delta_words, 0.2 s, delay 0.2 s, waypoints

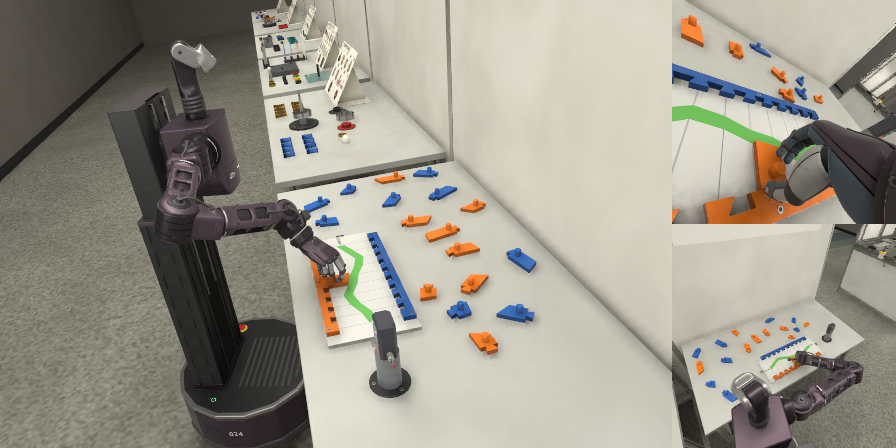R -108 745 1110, 7 100 4, 86 -3 -51, 30, tips 13 18 105, 20 61 105, 5 61 105, -8 34 55, -17 32 49. Base. Camera 773, -6 47 88, 99 13 0

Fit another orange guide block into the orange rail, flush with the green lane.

R right 93 up 34 near 31 tipnear 1 cw 8 tipleft 2 open 1t500500500i500500500m500501500r500500500l500500500 B500500500
